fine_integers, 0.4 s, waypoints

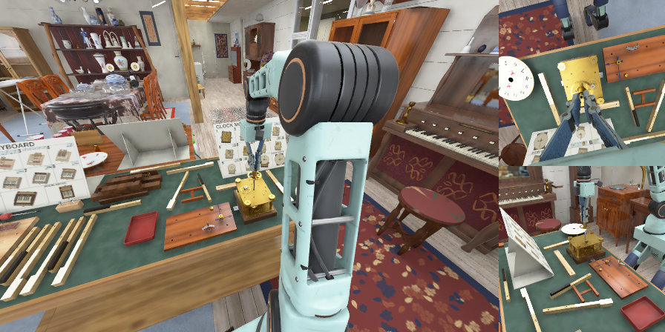R 493 -115 224, 0 0 -100, 0 100 0, 9. Base. Camera 2 103 603, 76 -30 -58, -37 -93 0
49309,-11469,22441,-12,31401,36,923,0,0,0

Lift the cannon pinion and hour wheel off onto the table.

56621,-231,20782,-11,31406,39,0,-17,1,0
